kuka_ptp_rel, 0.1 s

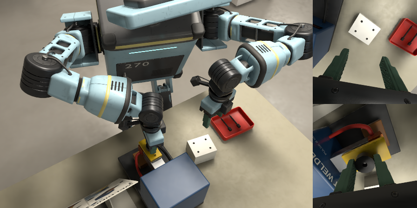R joints 142 20 -115 108 -69 69 160, 438 -63 173, 0 0 -100, -99 -13 0, 33. L joints 136 39 -96 115 -71 91 -74, 421 149 250, 0 0 -100, -51 86 0, 58. Torso joints 429. Base. Camera 966 -173 1091, -60 14 -79, 21 98 2

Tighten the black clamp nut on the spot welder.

R: GRIP(23.8)
